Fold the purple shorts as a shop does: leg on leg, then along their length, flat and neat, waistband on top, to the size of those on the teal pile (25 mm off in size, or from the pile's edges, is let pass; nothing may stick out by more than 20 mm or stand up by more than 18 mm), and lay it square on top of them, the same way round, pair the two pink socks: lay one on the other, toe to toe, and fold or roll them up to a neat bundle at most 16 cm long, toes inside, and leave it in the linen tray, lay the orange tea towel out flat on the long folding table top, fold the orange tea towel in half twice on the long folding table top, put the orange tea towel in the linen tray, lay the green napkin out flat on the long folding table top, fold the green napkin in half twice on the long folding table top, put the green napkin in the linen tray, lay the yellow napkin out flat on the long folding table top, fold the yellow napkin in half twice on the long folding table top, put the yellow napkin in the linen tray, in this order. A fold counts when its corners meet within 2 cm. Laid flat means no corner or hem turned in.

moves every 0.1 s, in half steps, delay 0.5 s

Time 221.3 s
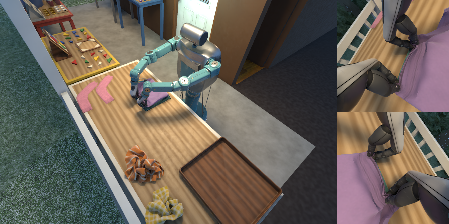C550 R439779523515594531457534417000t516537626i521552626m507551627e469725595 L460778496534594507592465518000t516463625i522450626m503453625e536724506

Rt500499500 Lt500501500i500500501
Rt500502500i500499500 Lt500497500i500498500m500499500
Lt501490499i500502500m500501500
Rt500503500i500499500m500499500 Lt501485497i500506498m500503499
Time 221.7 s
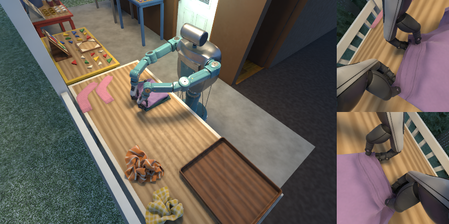C550 R439779523515594531457535417023t515528624i521566625m504566625e469725595 L460779495534594507592465518023t515472624i521435625m504433625e537724506

Rt501507499i500497499m500497499 Lt502481495i500510497m500506498
Rt501512497i500494498m500496498 Lt501488497
Rt501509498i500495499m500497499 Lt500498500i500501500m500502500
Rt500502500i500498500 Lt499505502i500498502m500500501
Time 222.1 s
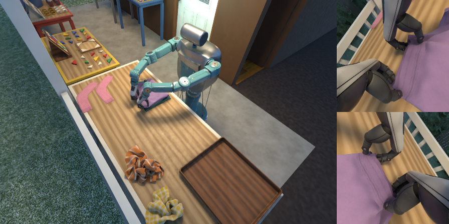C550 R439779523515594531457534417028t515526624i521569625m504568625e469725595 L460779495534594507592465518028t515474624i521431625m504432625e537724506

Rt500497501i500501501 Lt499506502i500497502
Rt499496501m500500501 Lt499505502
Lt500504501
Rt500498501 Lt500503501i500499500
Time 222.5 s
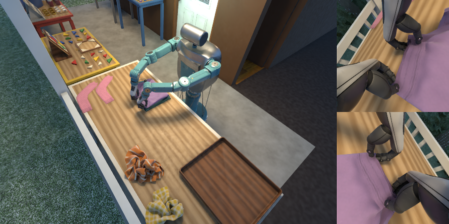C550 R439779523515594531457534417015t516535622i521564624m504565624e469725595 L460779495534594507592465518004t517457620i521439623m504437623e537724506

Rt500498501i500501500 Lm500500501
L499502502t500502501
hold
L500500500498500499500
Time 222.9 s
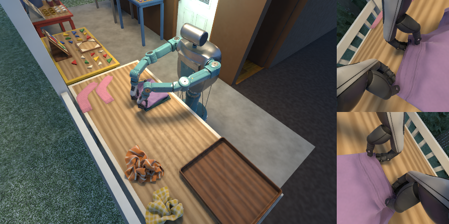C550 R439779523515594531457534417017t515532623i521565625m504564625e469725595 L460779495534594507592465518013t516465623i521436625m504437624e537724506

Rt500499500
L500500500t500501500
hold
R493500500496500502500 L498502493501500506500
R484498498488500506500 L495502486499500514500
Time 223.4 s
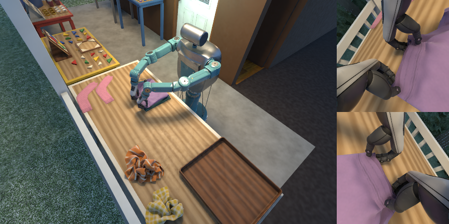C550 R439779523515594531457534417019t515531624i521566625m504564625e469725595 L459779496534594507592465518015t515466624i521435625m504436625e536724506

R481496496484502508500 L490502483497500518500
R483496492484502508500 L488498483496500519500
R483496490484500508500 L485496486497500520500t500504501i500500501m500498500
R483496490482500507500 L485496486498500519500t500507501i500498501m500496500
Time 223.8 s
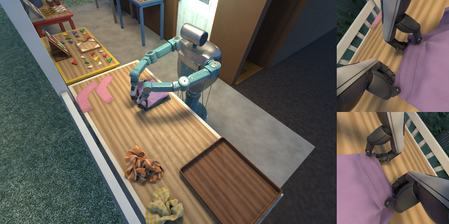C550 R439779523515594530457533416020t515530624i521566625m504564625e469725595 L459779495533594506592466518016t515467624i521435625m504436625e537724505

R490496493488500506500t500497500i500501500m500502500 L489496492499500512500t500506500
Rt500496500m500503500
R500500500 L500500500
hold
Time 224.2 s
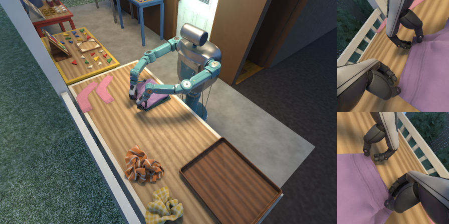C550 R435778521509598519454521413020t515530624i521566625m504564625e465727601 L456779492520598504596479519017t515468624i521435625m504436625e542728499

hold
R492480511494494501500 L504482495500506507500
R483458522488486503500 L509464492498512513500
R472438537481480506500 L515446484498518519500
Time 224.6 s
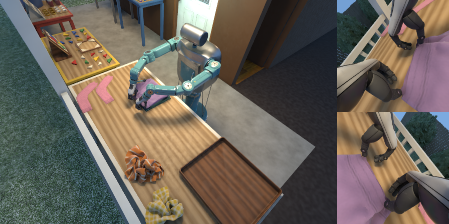C550 R433777520507599514454515413025t515527624i521566625m504567625e464728603 L455778491515599504597485519026t515474624i521433626m504433625e543728498

R467430543477476508500 L517440480499524524500
R464438548476474509500 L521446476500526527500
R464456551474472508500 L524462475499526524500
R464478558475472504500 L528480473502526524500
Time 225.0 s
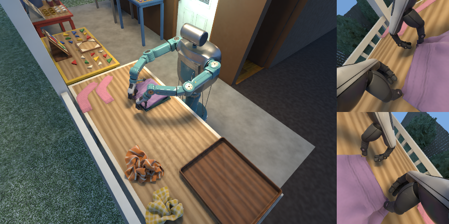C550 R431773522505599510458511410026t515526624i521566625m504567625e461728607 L455775490510599502598489515026t515474624i521433626m504433625e546728494

R462494564477472500500e490518570 L529494474506528522500
R466502572478474499500 L538502476509528522500e555524474
R470504580477474498500 L546504479509526522500
R477506588477472498500 L554504481508526523500
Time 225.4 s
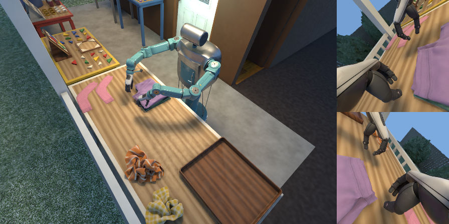C550 R424761531499600492475492403026t515526624i521566625m504567625e455728623 L459764485493600501600507497026t515474624i521433626m504433625e557729485

R481510591477472498500 L562506484508528523500
R486514595478472499500 L569508485509528522500
R489518602478472499500 L576510485507528520500
R488522612477472498500 L582514487507528520500
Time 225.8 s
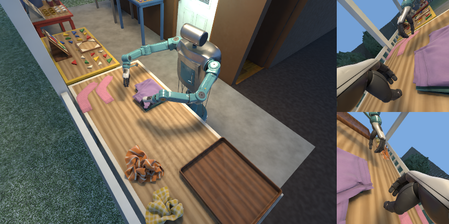C550 R417760545502597476494476403026t515526624i521567625m504567625e454733638 L466763480477597508595524479026t515474624i521433626m504433625e569735479

R490526616477472498500 L584518491508528519500
R495524594483478500500 L570516493508522516500
R498518566488484499500 L551512496506516512500
R500512533 L527508498
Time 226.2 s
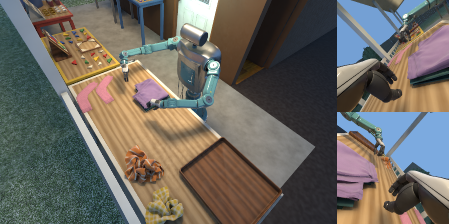C550 R414762564508592461513460409026t515526624i521567625m504567625e456739651 L480764477464592519584540462026t515474624i521433626m504433625e583742477

L510506500502504501500
R500502500
R500500500500498500500
L500500500
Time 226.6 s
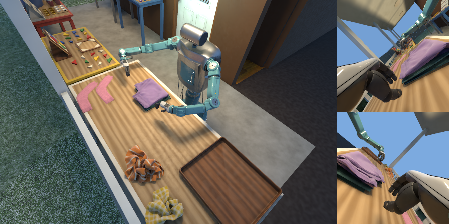C550 R413766584516585450526448419026t515526624i521567625m504567625e459742657 L494767476457585529571552453026t515474624i521433626m504433625e594748477

R500500500500500500500
Lt504498501i500495500m500499500
Lt528485497i501474500m500488503
Lt547466485i504447490m500465504
